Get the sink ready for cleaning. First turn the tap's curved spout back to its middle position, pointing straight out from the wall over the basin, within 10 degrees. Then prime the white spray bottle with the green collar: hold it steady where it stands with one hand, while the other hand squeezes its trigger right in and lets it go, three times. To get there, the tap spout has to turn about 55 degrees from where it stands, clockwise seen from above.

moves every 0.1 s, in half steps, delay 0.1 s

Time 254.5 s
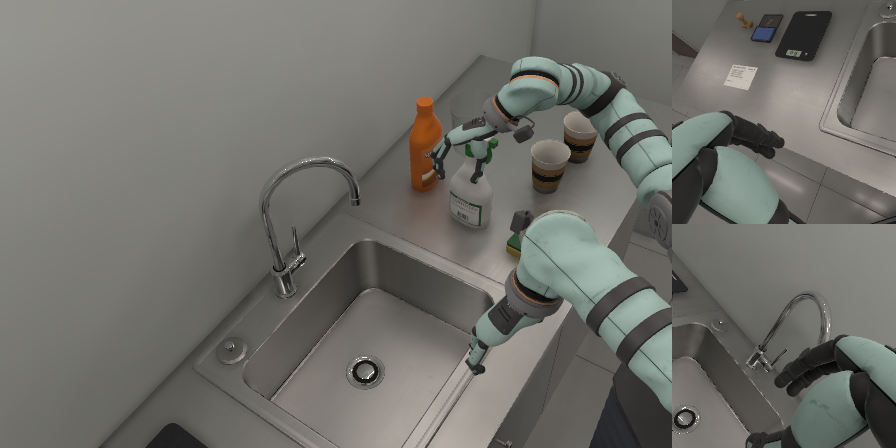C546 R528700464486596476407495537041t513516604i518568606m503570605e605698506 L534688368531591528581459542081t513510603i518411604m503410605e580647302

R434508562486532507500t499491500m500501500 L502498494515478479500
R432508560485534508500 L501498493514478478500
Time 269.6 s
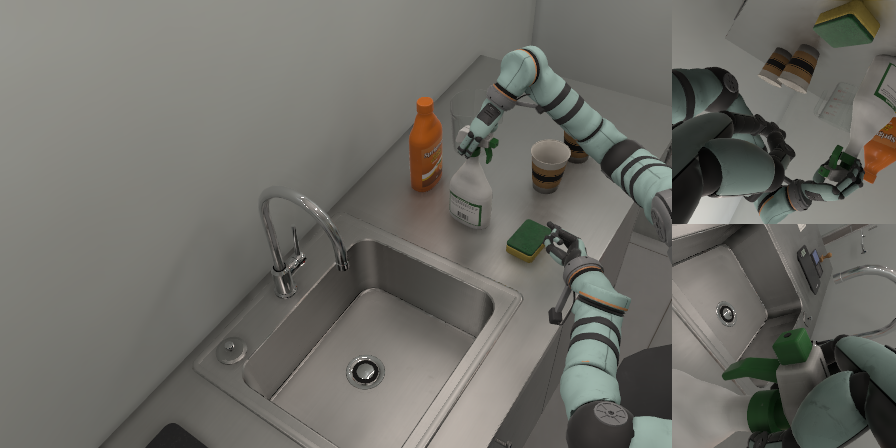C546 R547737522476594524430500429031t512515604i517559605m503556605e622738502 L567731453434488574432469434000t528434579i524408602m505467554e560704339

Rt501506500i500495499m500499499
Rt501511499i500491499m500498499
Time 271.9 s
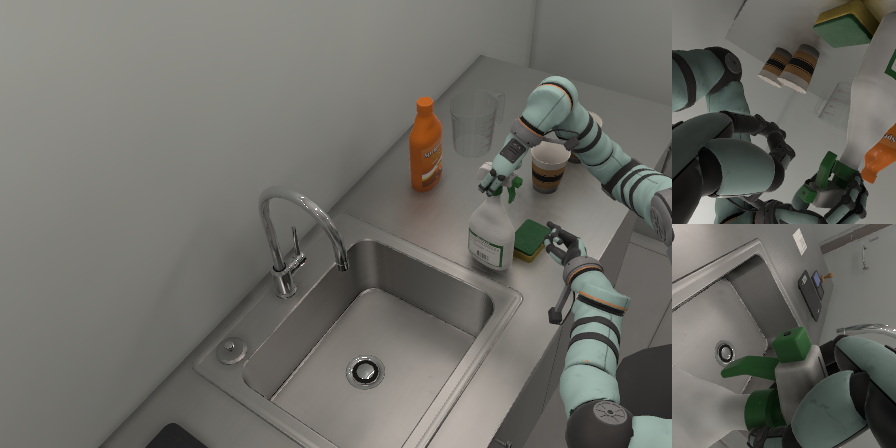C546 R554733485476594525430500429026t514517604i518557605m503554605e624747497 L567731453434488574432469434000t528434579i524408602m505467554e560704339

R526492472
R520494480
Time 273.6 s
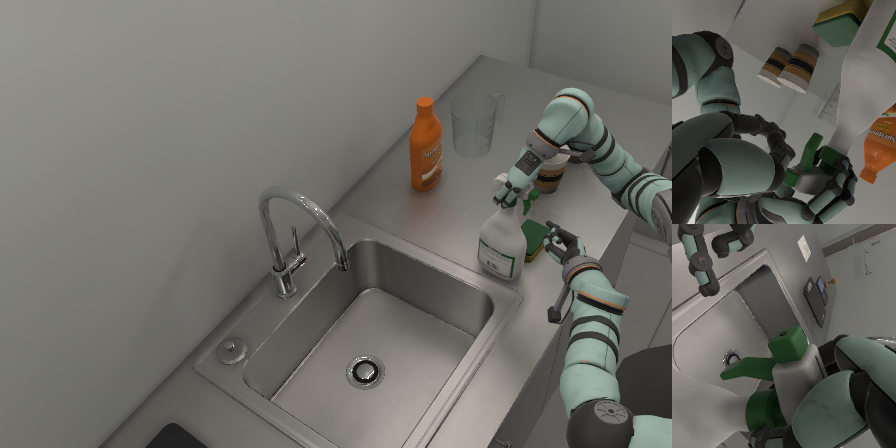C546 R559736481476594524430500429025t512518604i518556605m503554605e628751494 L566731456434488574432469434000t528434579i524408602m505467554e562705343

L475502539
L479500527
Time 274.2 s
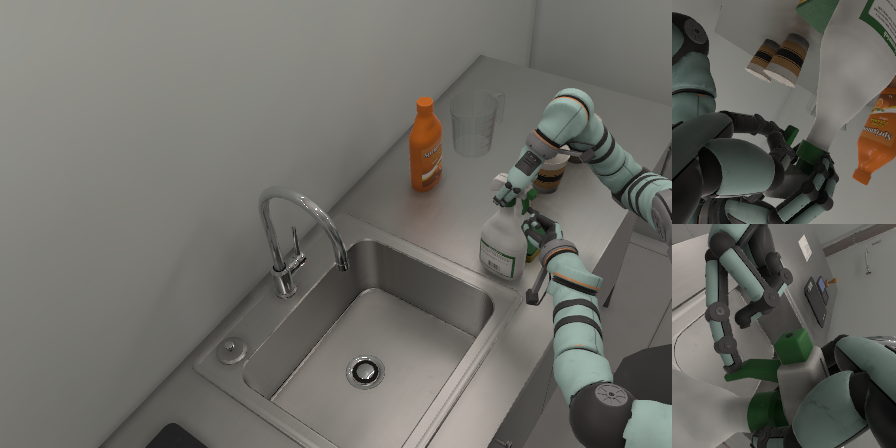C546 R559737481476594524430500429025t511518604i514556605m503554606e628751494 L559732466434489574431469434000t528434579i524406601m505467554e564708348

R507494492 L491496511i500503501
L492494506i500504502
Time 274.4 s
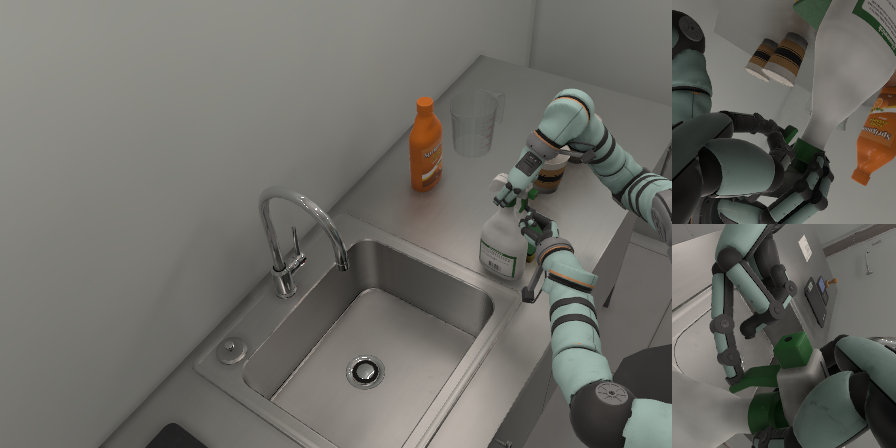C546 R559737481476594524430500429025t509518604i514556605m503554606e628751494 L558733467434489575431469435000t528434579i524404601m505467554e565709349

Li500505502
hold
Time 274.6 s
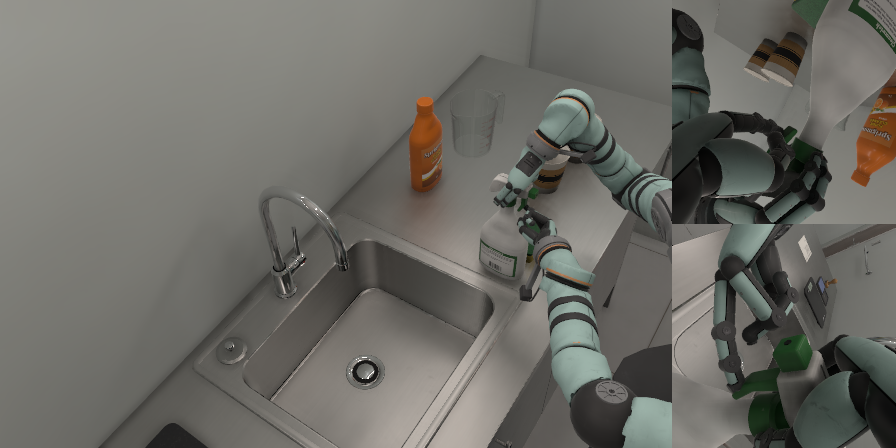C546 R559737481476594524430500429025t508517604i514556605m503554606e628751494 L558732468435489575430469435000t528434579i525404600m505467554e565709349

L497496500i500506503
Li499507503
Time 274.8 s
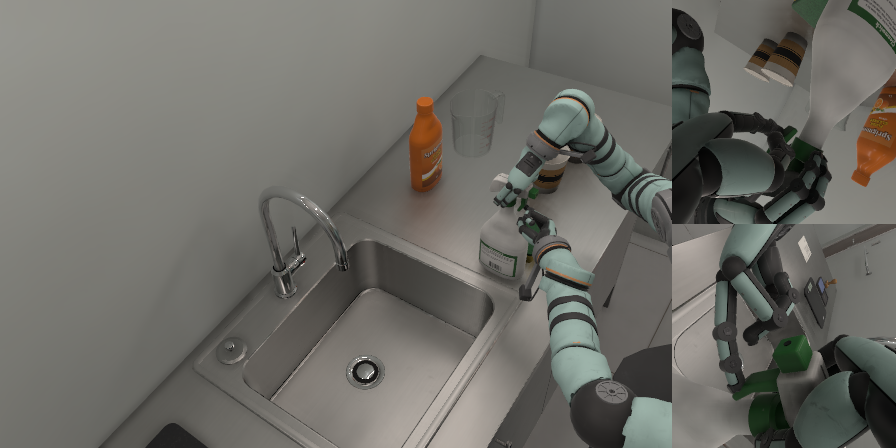C546 R559737481476594524430500429025t508517604i514556605m503554606e628751494 L558732468435489575430469435000t528434579i525404600m505467554e565709349

L496494502i499508503
R508494494
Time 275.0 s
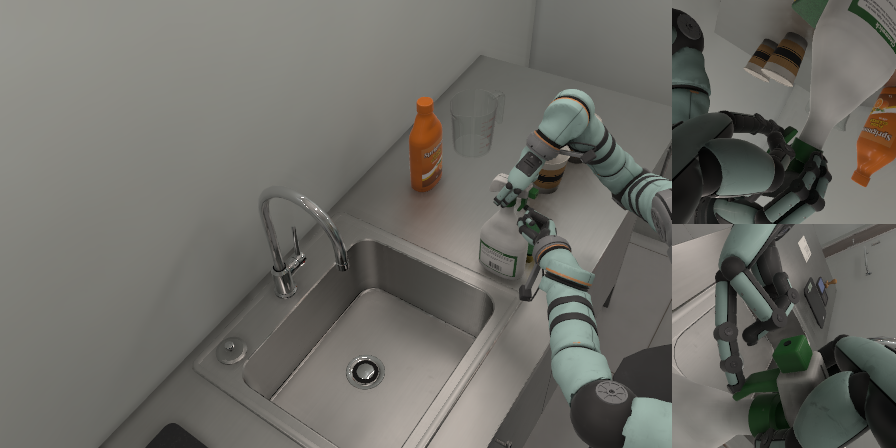C546 R559737481476594524430500429025t508517604i514556605m503554606e628751494 L558732468435489575430469435000t528434579i525405601m505467554e565709349

Rt508537485 Li499508503
Li499509503
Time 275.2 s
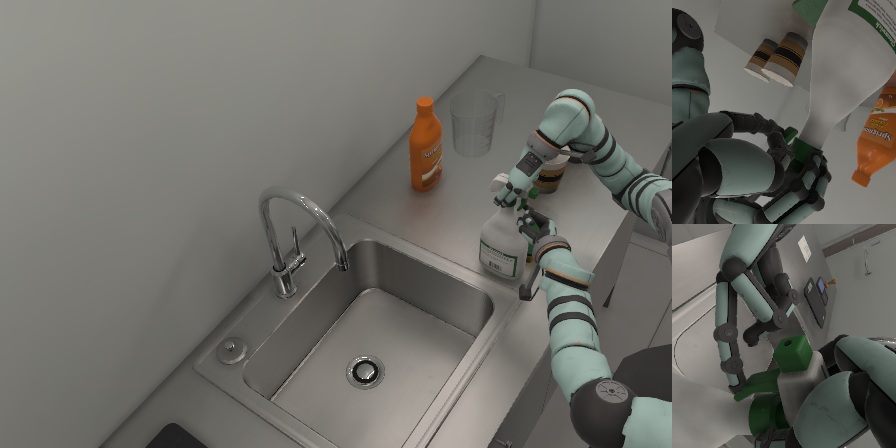C546 R559737481476594524430500429025t508517604i514556605m503554606e628751494 L558732468435489575430469435000t528434579i525405601m505467554e565709349

Li499510503
hold
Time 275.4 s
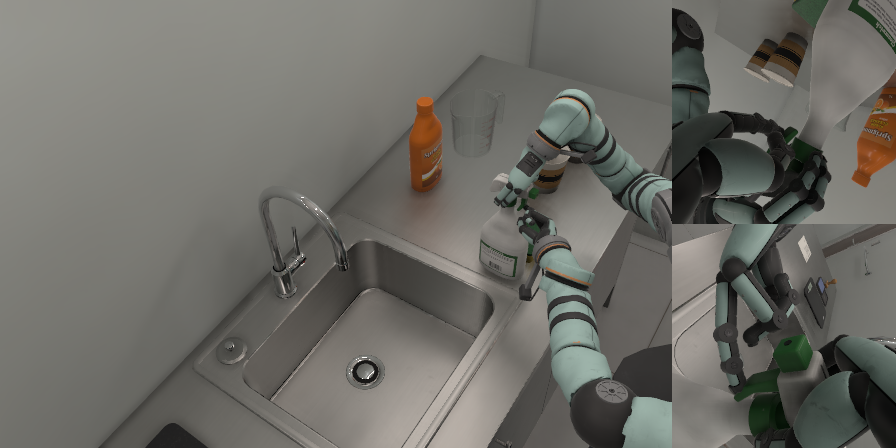C546 R559737481476594524430500429025t508517604i514556605m503554606e628751494 L558732468435489575430469435000t528434579i525405601m505467554e565709349

Li499510503
hold
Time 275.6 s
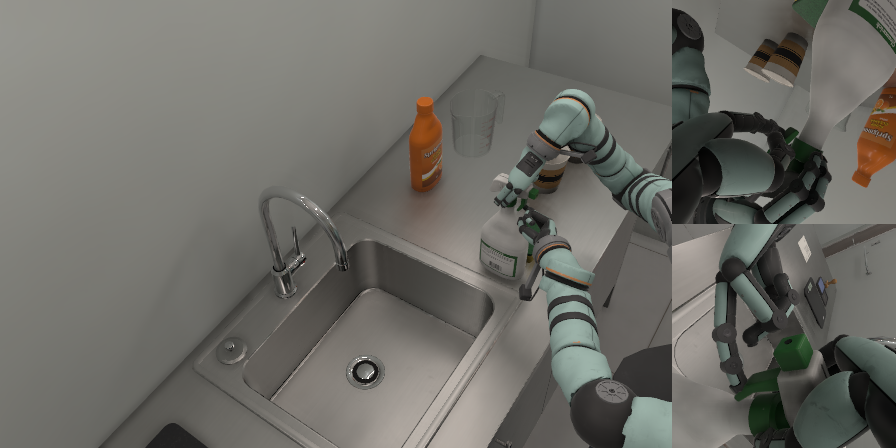C546 R559737481476594524430500429025t509517604i514556605m503554606e628751494 L558732468435489575430469435000t528434579i525406601m505467554e565709349

R504494495 L503494490
R501494498t509537485 L513494479i498510504
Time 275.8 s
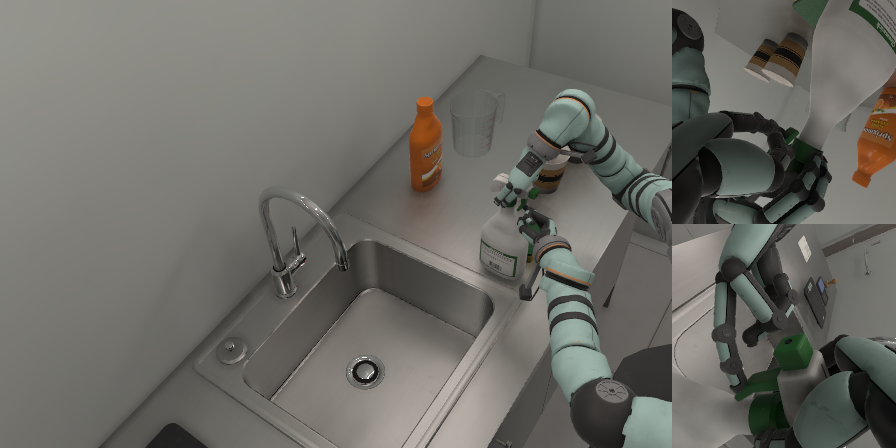C546 R559737481476594524430500429025t509517604i514556605m503554606e628751494 L559732467435489575430469435000t528434579i525407601m505467554e565708349

R501494498 L517494475
L517496477i498510503
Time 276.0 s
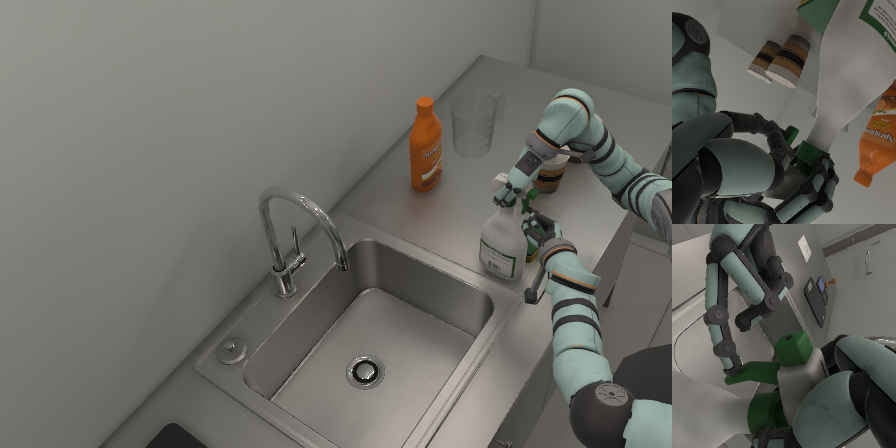C546 R559737481476594524430500429025t511517604i514556605m503554606e628751494 L560732465435489575431469435000t528434579i524409602m505467554e564708348

R503494497 L513496485i499506502
L508496494i500496499
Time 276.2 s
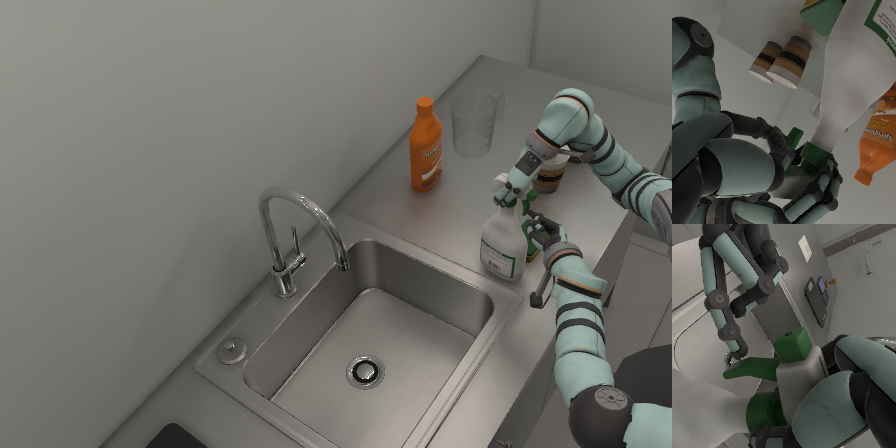C546 R559737481476594524430501429025t513517605i514556605m503553606e628751495 L562732463434488574431469434000t528434579i523417605m505467554e563707346

Li501492498
hold
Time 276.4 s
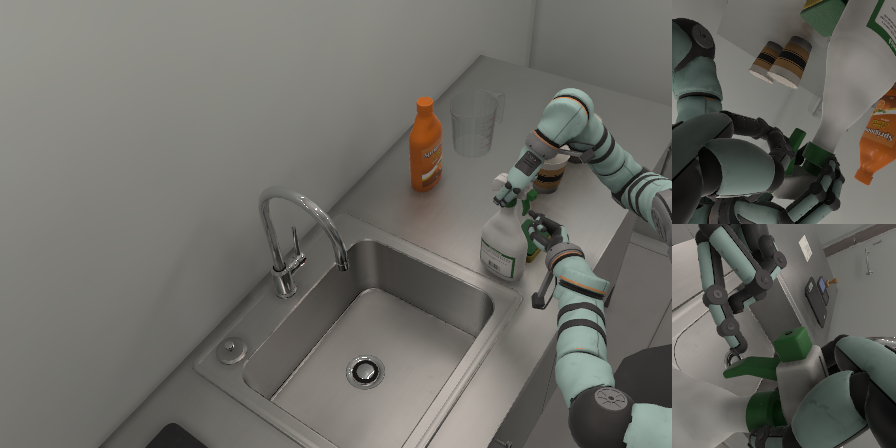C546 R559737481476594524430501429025t513517605i514556605m503553606e628751495 L562732463434488574432469434000t528434579i523413604m505467554e563707346

Li501495498
Rt503537484 L493496502
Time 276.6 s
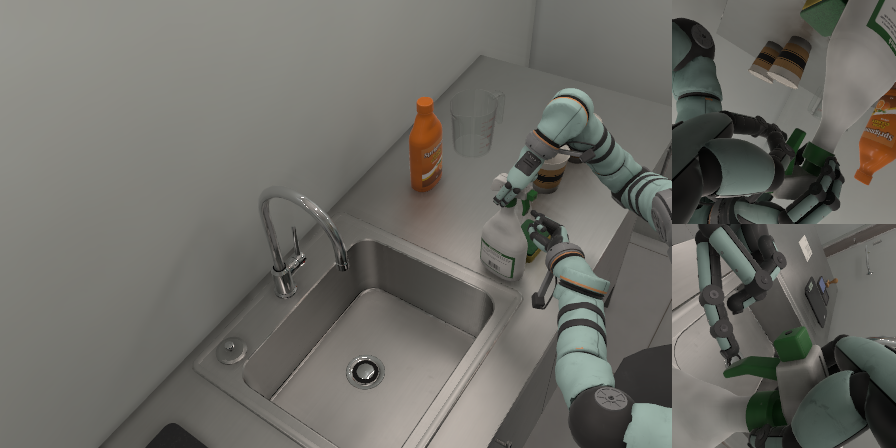C546 R559737481476594524430501429025t513517605i514556605m503553606e628751495 L562732463434488574432469434000t528434579i524409603m505467554e563707346

L484496510
R504494495 L483498514
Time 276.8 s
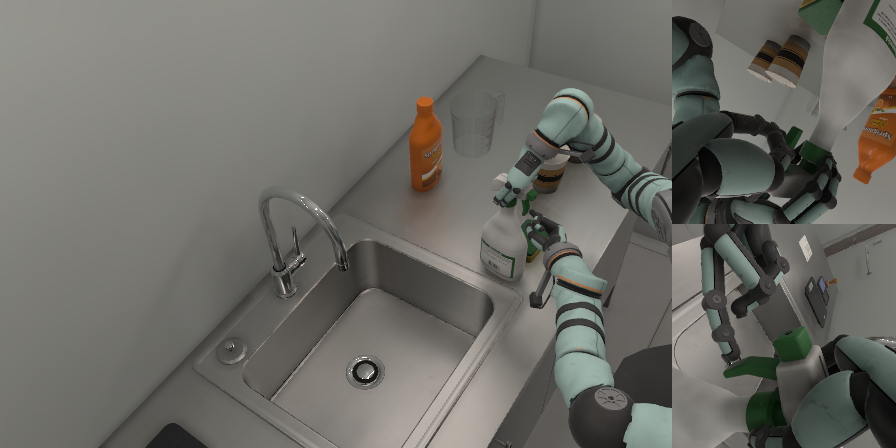C546 R559737481476594524430501429025t513517604i514556605m503553606e628751495 L560732464434488574432469434000t528434579i524407602m505467554e564708347

R507494492 L485498514
L487496515
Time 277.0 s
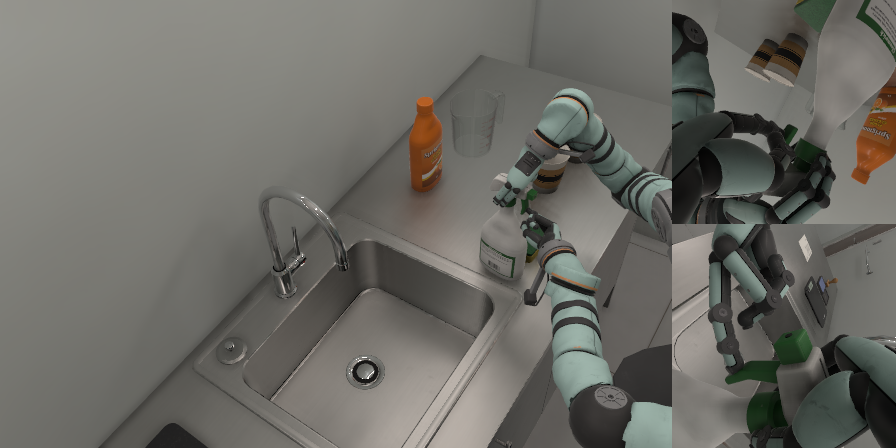C546 R559737481476594524430500429025t511517604i514556605m503554606e628751494 L559732466434489574431469434000t528434579i524405601m505467554e564709348

R508494494 L488496514i500503501
L492496509
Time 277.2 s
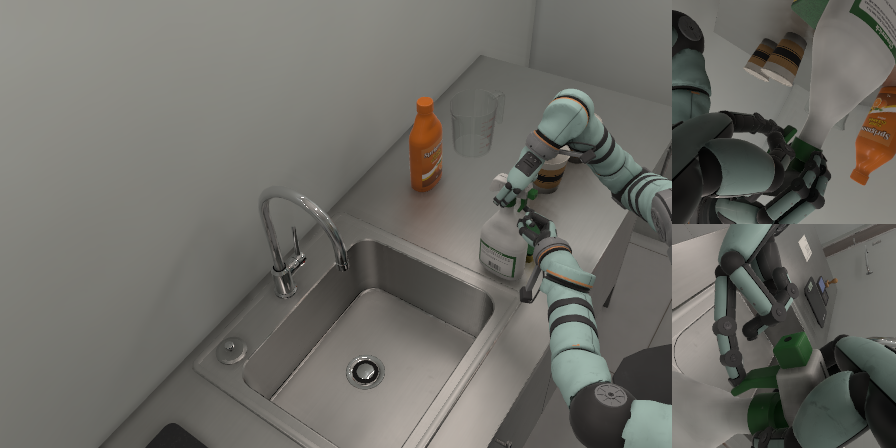C546 R559737481476594524430500429025t509517604i514556605m503554606e628751494 L558733467435489575431469435000t528434579i524404600m505467554e565709349

R507494492
hold
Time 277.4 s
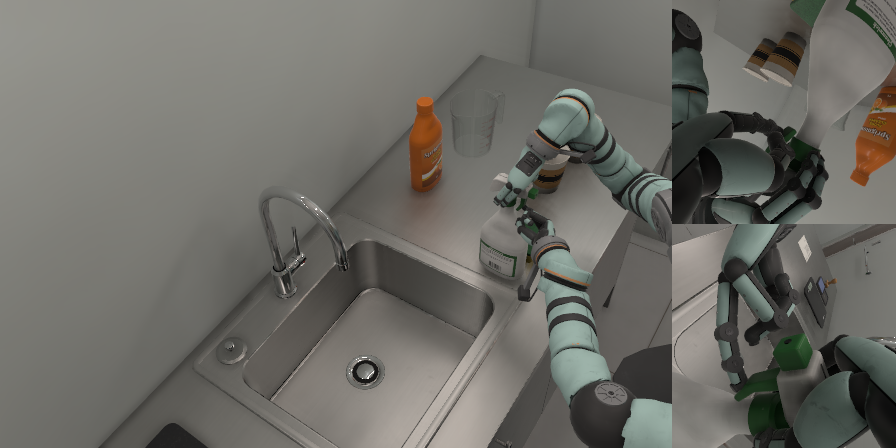C546 R559737481476594524430500429025t509517604i514556605m503554606e628751494 L558733468435489575430469435000t528434579i524404600m505467554e565709349

hold
R504494495 L505494488i500505502
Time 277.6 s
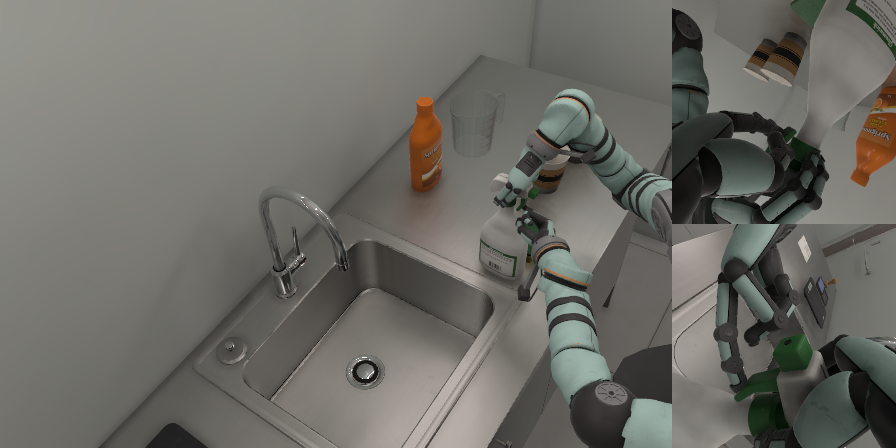C546 R559737481476594524430500429025t509517604i514556605m503554606e628751494 L557733468435489575430469435000t528434579i524404600m505467554e565709349

R503494497 L515494476e494488489
R503494497 L518494473e494488489
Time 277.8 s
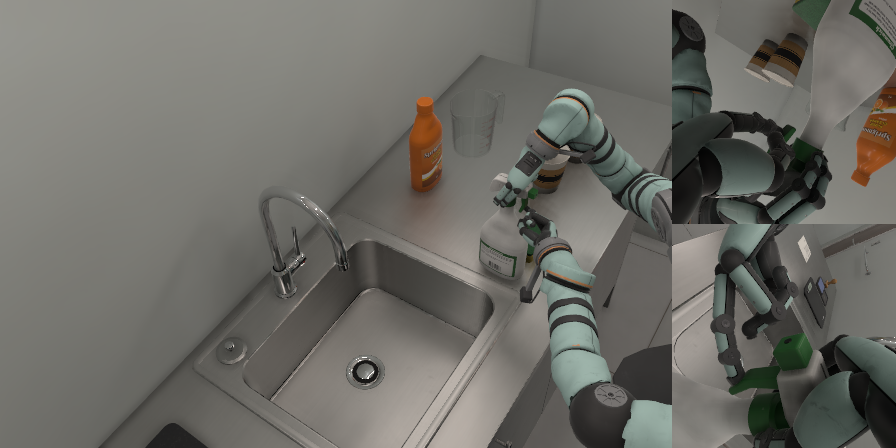C546 R559737481476594524430500429025t509517604i514556605m503554606e628751494 L559732466435489575430469435000t528434579i524404600m505467554e564709348

R503494497 L515496476i501506503e495492490
L513498485e498496496
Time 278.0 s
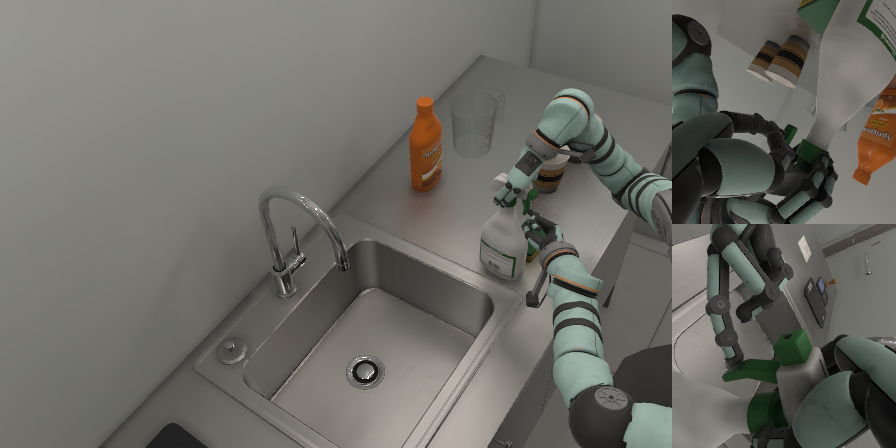C546 R559737481476594524430500429025t511517604i514556605m503554606e628751494 L561732463434489574431469434000t528434579i524409602m505467554e563707346

Li500499500
L503496497
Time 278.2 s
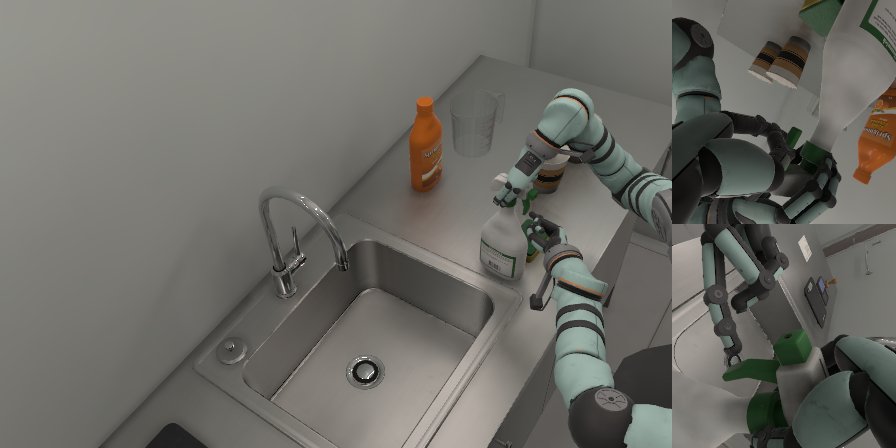C546 R559737481476594524430500429025t511517604i514556605m503554606e628751494 L561732462434488574432469434000t528434579i525410603m505467554e563707345

hold
hold
hold
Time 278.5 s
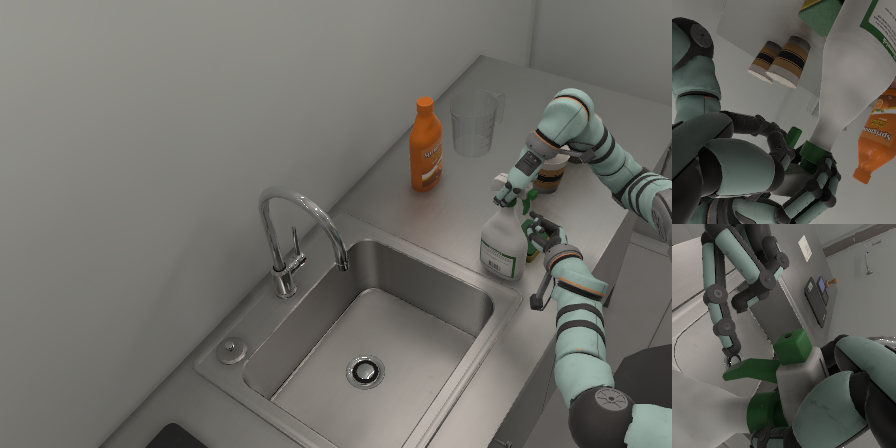C546 R559737481476594524430500429025t511517604i514556605m503554606e628751494 L561732462434488574432469434000t528434579i524408602m505467554e563706345

Ri503475489m500488495 L496496507
L490496518
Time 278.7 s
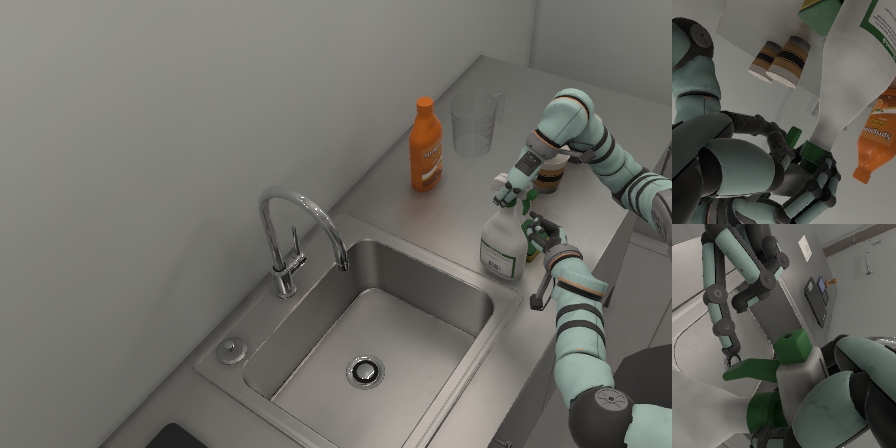C546 R559737481476594524430500429025t511517604i514556605m503554606e628751494 L561732463434488574432469434000t528434579i524408602m505467554e563707346

R505494497 L489498519
R508494494 L488496516
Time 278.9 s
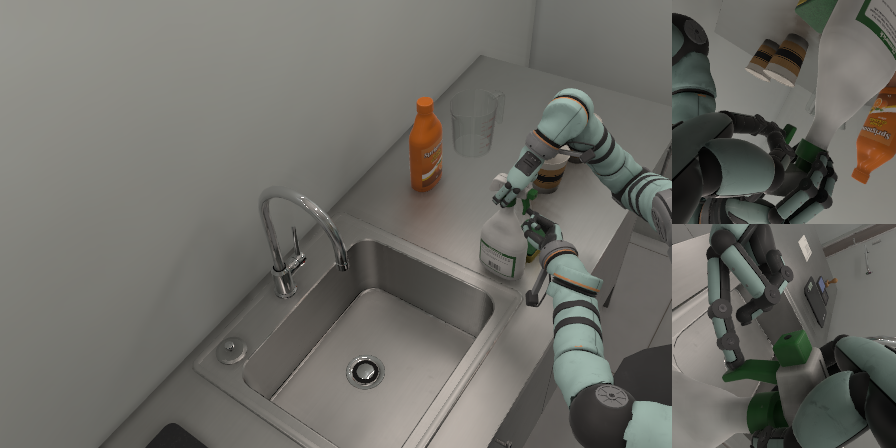C546 R559737481476594524430500429025t510517604i516556605m501554606e628751494 L559732465434489574431469434000t528434579i524407602m505467554e564708348

Ri501476490m502489496 L487496515
R508494491 L488496514
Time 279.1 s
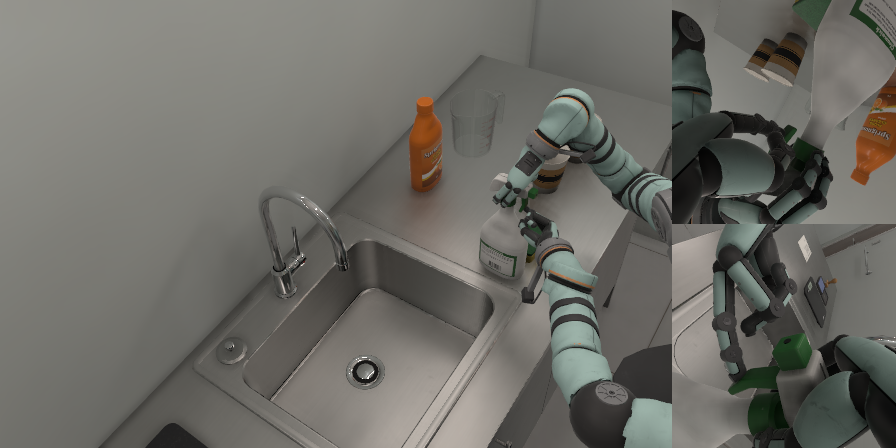C546 R559737481476594524430500429025t509517604i516555605m501554606e628751494 L558733467434489575431469435000t528434579i525405601m505467554e565708349

L492494509
Li499504501
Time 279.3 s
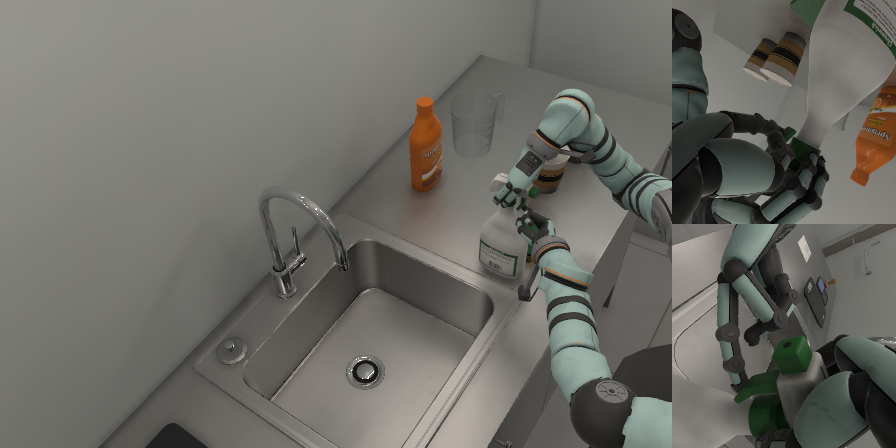C546 R559737481475594524430500429025t507517604i515555605m502554606e628751494 L557733468435489575430469435000t528434579i525404601m505467554e565709349

Rt510537485m502488495 Li499505502
Li499506502
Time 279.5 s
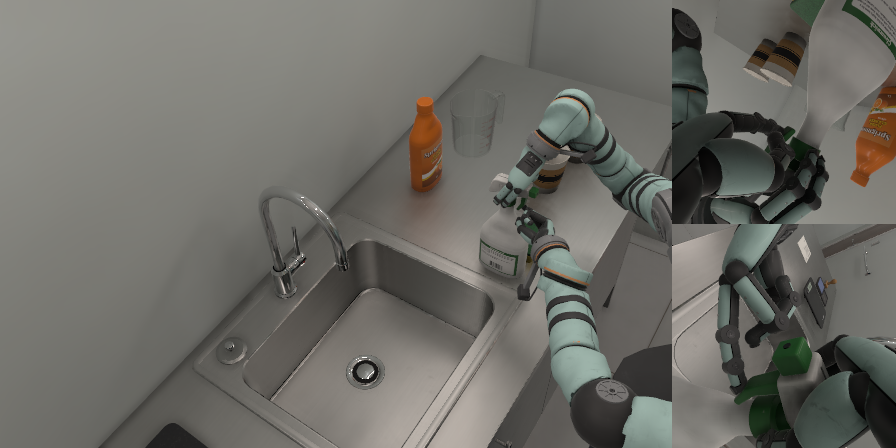C546 R559737481475594524430500429025t507517604i515555605m502554606e628751494 L557733468435489575430469435000t528434579i525404600m505467554e565709349

R505494494 L498494499i499505502
R504494495 L506494490
R503494497 L515494479i498505502
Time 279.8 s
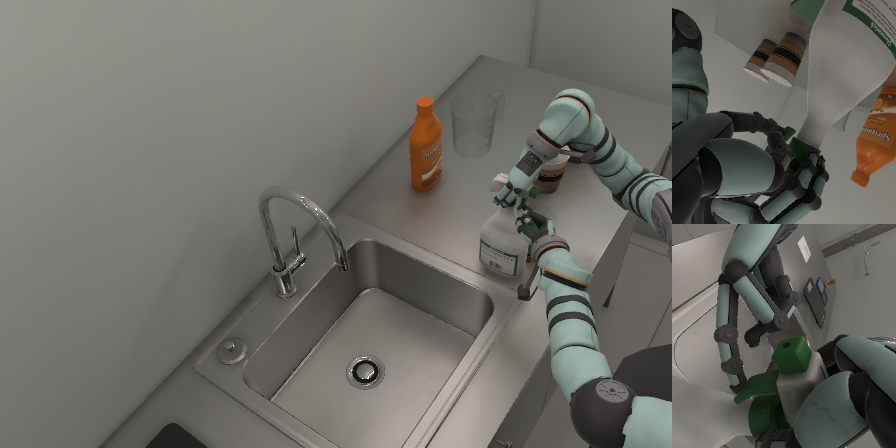C546 R559737481475594524430500429025t508517604i515555605m503554606e628751494 L558733467435489575430469435000t528434579i525405600m505467554e565708349

R503494497t510537484m501487494 L519494474
R503494497 L517496477i499506502
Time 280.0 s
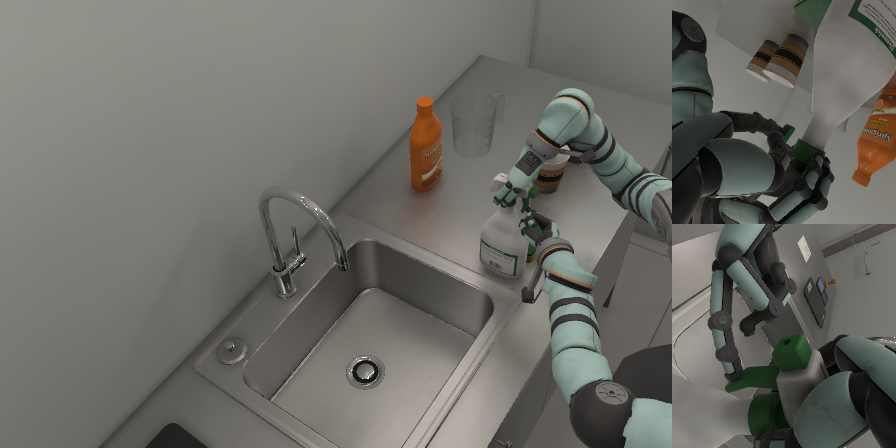C546 R559737481476594524430500429025t509517604i515555605m503554606e628751494 L559732466435489575431469435000t528434579i524405600m505467554e564707348

L512496486i500504502
Rt505537484m501489495 Li501500500
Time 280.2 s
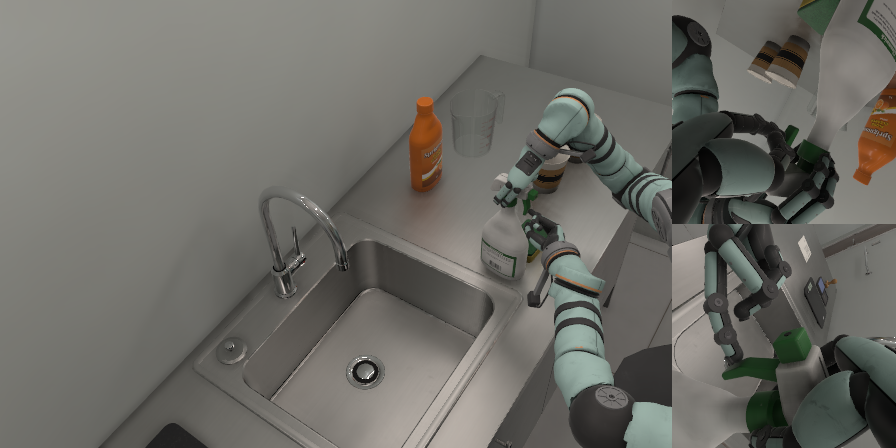C546 R559737481476594524430500429025t514518604i515556605m502553606e628751494 L561732463434489574431469434000t528434579i523410602m505467554e563707346

Li501498500
hold
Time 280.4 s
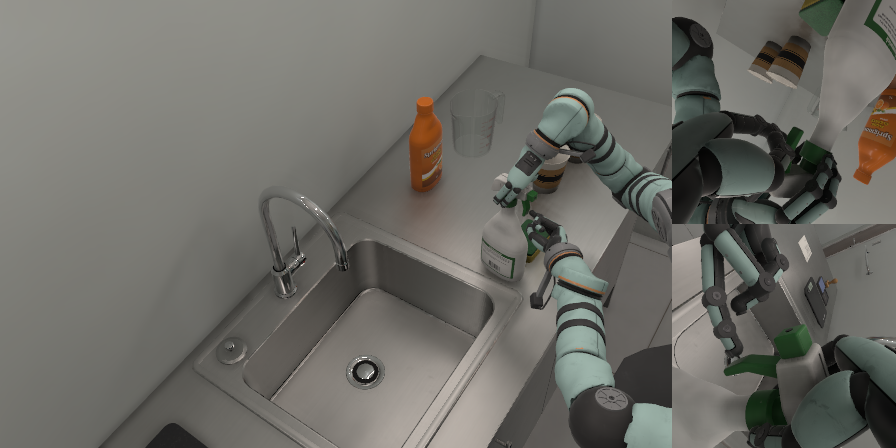C546 R559737481476594524430500429024t514518604i515556605m502553606e628751495 L561732463434488574432469434000t528434579i524410603m505467554e563707346

Rt503534487i501476490m501490496 L507498492i500498499
R503492497t502531489i502479492m501492497 L518498463
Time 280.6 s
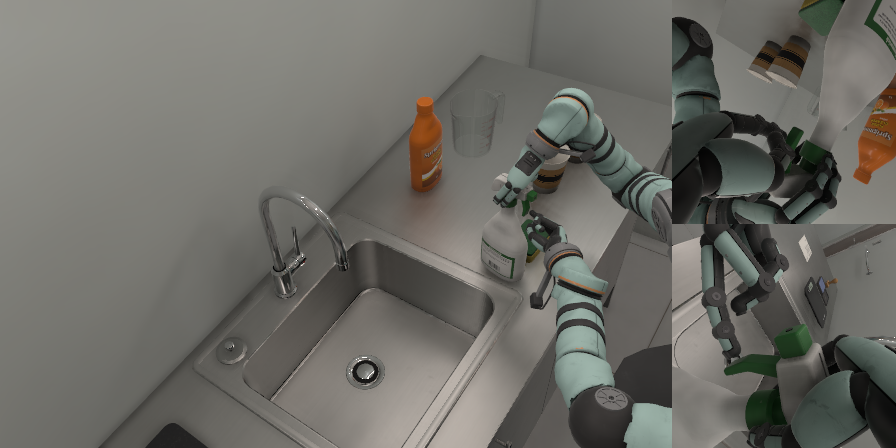C546 R559737481476594524430501429024t514518604i515556606m502553606e628751495 L562732463434488574432469434000t528434579i524408602m505467554e563707346

R503488497t501528491i501481493 L530496431
R501482496t500526492i499484495m500494498 L526496414e478486439
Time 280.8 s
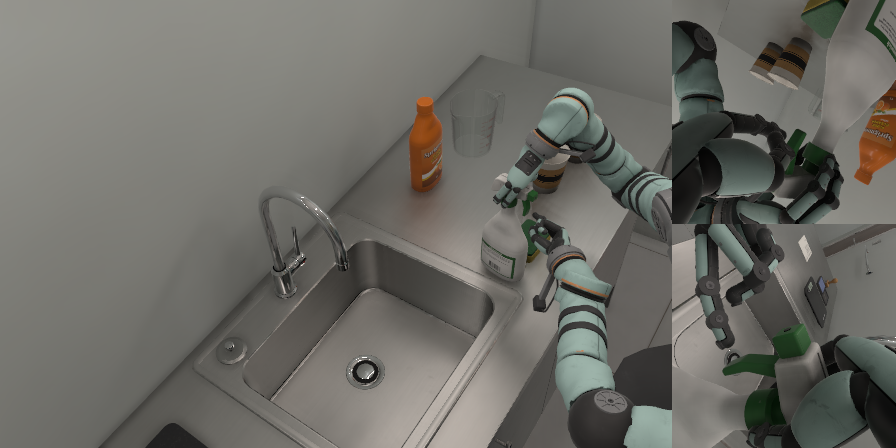C546 R559736482476594524430500429024t515518604i520556606m503552606e628750495 L564732458434488574432469434000t528434579i524408602m505467554e561706340

R500478497t500524492i498485495 L516496411e481490436
R496478505t500523493 L509496410e483496428
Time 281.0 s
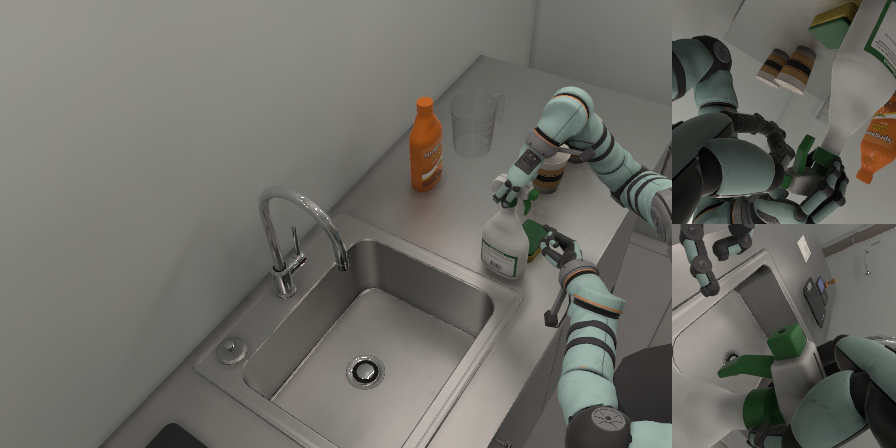C546 R559735481476594524430500429024t514518604i520557606m502553606e627749496 L566732448434488574432469434000t528434579i524408602m505467554e558704332

R490482512t501522494m501495498 L504498416e488500429
R482486521t500521494i497485495 L502496449e494500455
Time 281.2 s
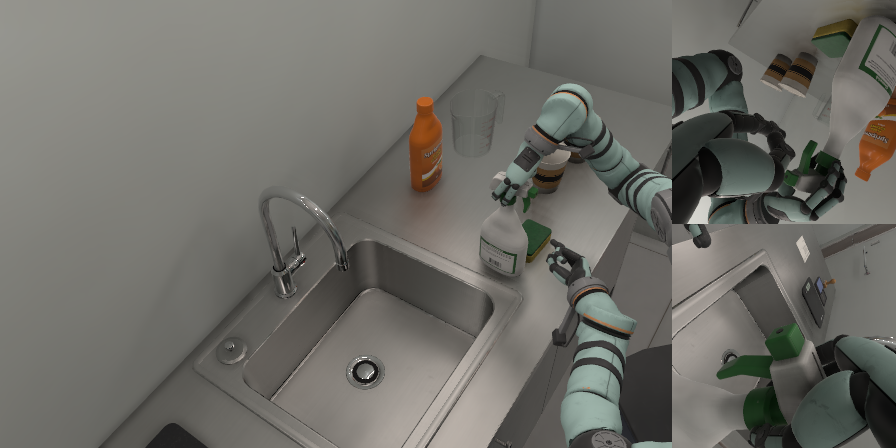C546 R558734483476594524430500429024t514519604i521557606m502553606e626748497 L567732438434489574432469434000t528434579i524408602m505467554e557704324

R477490527 L502496483e499502489
R473492537t500520494 L503498497e500502500
